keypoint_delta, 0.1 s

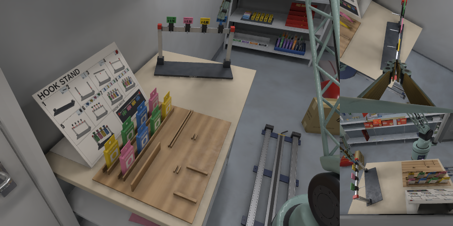R 258 380 1205, -21 98 2, 7 0 100, 3. Base. Camera 1529, 1 64 76, 100 -1 0

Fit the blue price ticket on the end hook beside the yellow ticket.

R501504501500500504499500495 B500500500
